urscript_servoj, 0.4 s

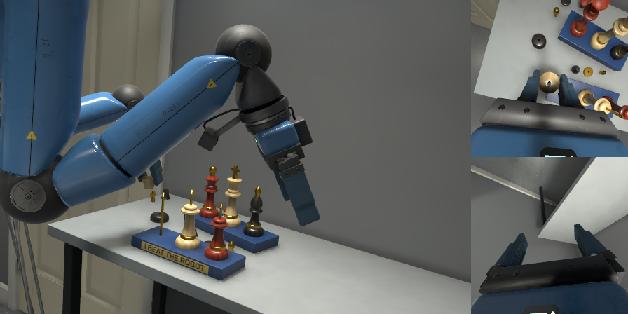R joints 26 -10 144 0 -107 4, 375 -358 281, 41 -20 -89, 49 87 3, 94. L joints -6 -14 123 -16 -86 -146, 431 238 161, 41 23 -88, 49 -87 0, 38. Torso joints 784. Base. Camera -95 -835 467, 58 79 -19, 81 -57 10
servoj([0.4486, -0.1787, 2.5212, -0.0016, -1.8659, 0.0702]) # right
rq_move(0) # right
servoj([-0.1130, -0.2436, 2.1530, -0.2823, -1.5002, -2.5524]) # left
rq_move(151) # left
set_torso([0.784])
set_base([0.000, 0.000, 0.0000])

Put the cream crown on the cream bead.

servoj([0.4494, -0.1784, 2.5209, -0.0008, -1.8660, 0.0697]) # right
servoj([-0.3684, -0.1019, 2.1671, -0.3552, -1.7093, -2.4266]) # left
rq_move(177) # left
set_base([0.000, 0.000, -0.0007])
